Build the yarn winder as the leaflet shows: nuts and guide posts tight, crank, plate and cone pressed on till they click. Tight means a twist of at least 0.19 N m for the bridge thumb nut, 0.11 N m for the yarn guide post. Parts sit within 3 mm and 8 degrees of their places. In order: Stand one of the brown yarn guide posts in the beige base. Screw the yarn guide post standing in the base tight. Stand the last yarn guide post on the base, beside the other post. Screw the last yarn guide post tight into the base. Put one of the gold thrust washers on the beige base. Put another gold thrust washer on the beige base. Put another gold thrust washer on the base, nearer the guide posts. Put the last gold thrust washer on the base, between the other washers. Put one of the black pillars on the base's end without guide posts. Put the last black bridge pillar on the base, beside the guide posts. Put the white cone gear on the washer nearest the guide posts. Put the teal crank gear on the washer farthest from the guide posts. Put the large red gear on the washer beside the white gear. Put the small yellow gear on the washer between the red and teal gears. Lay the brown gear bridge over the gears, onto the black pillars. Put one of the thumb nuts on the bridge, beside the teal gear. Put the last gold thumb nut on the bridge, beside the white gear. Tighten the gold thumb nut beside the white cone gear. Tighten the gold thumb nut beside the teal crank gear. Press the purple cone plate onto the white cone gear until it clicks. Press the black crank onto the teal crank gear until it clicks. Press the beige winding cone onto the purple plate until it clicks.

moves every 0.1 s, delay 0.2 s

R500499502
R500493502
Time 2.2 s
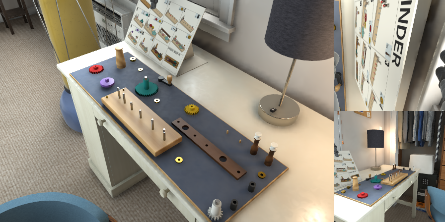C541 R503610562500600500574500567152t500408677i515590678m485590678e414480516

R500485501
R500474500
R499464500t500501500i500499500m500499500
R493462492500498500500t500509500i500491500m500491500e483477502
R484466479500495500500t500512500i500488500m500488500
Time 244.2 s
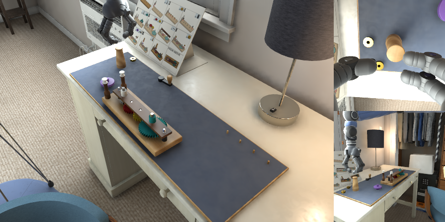C541 R448640528499600500423499436035t500471658i515528660m485528660e471513430

R492531523
R496527513501500499500
R497521506
R499511501
R499504499
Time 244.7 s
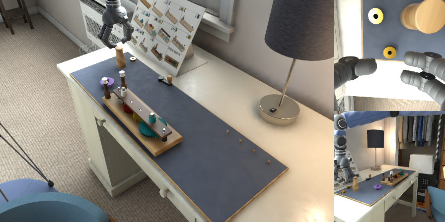C541 R445655539499600500424500436035t500471658i515528660m485528660e466524442

hold
R499499500
R499501501
R499509501
R498518500
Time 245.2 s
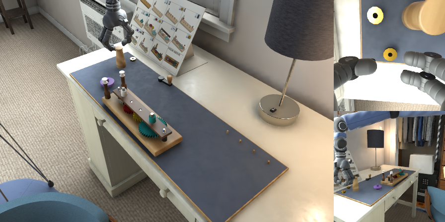C541 R445656539500600501424500436035t500471658i515528660m485528660e466525442

R498523500
R498523501e497514506
R498517501e497510506
R498509500e497508504
R499504500e499506502
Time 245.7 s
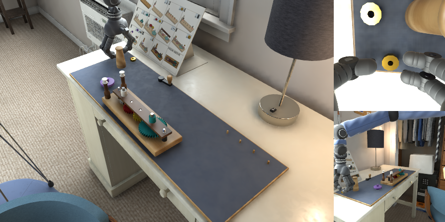C541 R445667539500600501424500436035t500471658i515528660m485528660e465531444

R499504499e499508501
hold
R498502499
Rt500504500i500496500m500496500
Rt500505500i500495500m500495500
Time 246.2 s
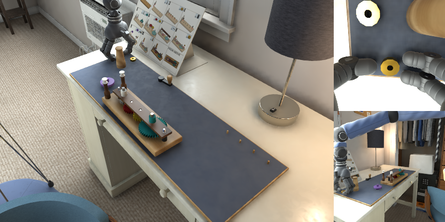C541 R445669539500600501424500436034t500471658i515528660m485528660e465533444

Rt500505500i500495500
Rt500503500i500495500m500495500
Rt500502500i500495500m500495500
Rt500502500i500495500m500495500
Rt500503500i500495500m500495500
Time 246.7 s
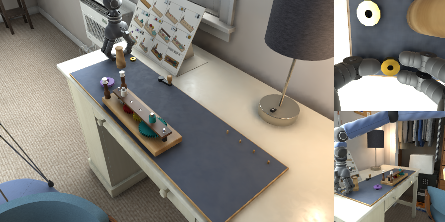C541 R445669539500600501424500436022t500476659i515521660m485521660e465533444

Rt500504500i500495500m500495500
Rt500499500i500495500m500500501
Rt500500499i500499499m500499499
R499498500t500503498i500498498m500498498
Rm500497498
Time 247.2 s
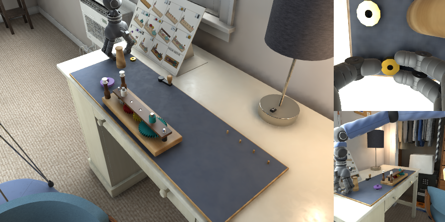C541 R445669539500600501424500436017t500477659i515516660m485517660e465533444

Rt500504498m500498499
R498497501t500505498i500497499m500497499
R498496501
R499494500m500496499
R499491500i500496499
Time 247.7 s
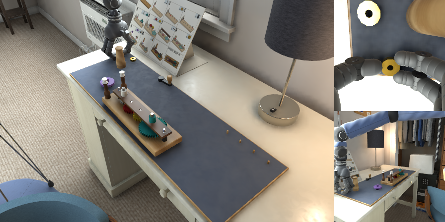C541 R445668539500600501424500436015t500479658i515516660m485517660e465533444

R499485500i500496498
R499483500
R499488500i500496498
Rm500496498
Rt500505498
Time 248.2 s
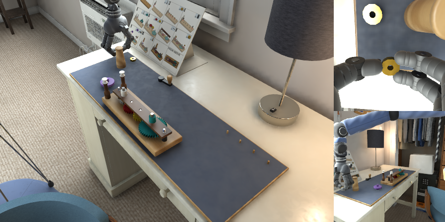C541 R445662539500600501424500436014t500479658i515516660m485516660e466529443

hold
R499497500i500495498
R499487498m500495498
R500476496
R502465492
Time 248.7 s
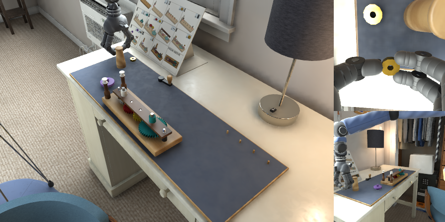C541 R445661539500600501424500436014t500479658i515516660m485516660e466529443

R504460485499499500500
R508460476499498500500
R510463469499497500500
R514467462500497500500e513474462
R515472457499496501500
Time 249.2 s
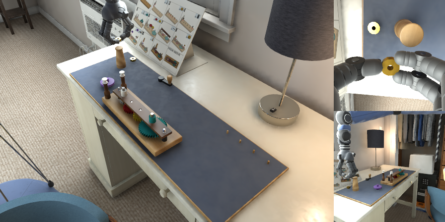C541 R448641529501600501425501434014t500479658i515516660m485516660e470514430

R516478454499496501500
R517483453499496501500
R518487452499495500500
R518488452499495500500e510488453
R518491451499495500500e508490453
